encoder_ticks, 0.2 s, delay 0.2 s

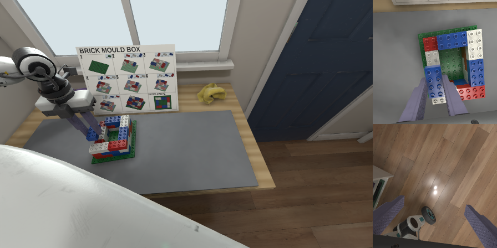R joints 88 108 -91 120 -91 87 -123, 271 -500 121, 0 0 -100, -71 -71 0, 128. L joints 67 101 -76 121 -90 80 53, 299 465 103, 0 0 -100, 54 -84 0, 30. Torso joints 347. Base. Head 22 51. Camera 140 29 530, 58 24 -78, 38 -93 0
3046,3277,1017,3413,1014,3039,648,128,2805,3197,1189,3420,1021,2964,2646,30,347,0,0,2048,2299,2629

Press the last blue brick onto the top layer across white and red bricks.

3046,3276,1017,3413,1014,3039,648,128,2800,3193,1184,3420,1012,2955,2649,0,347,0,0,2048,2298,2628
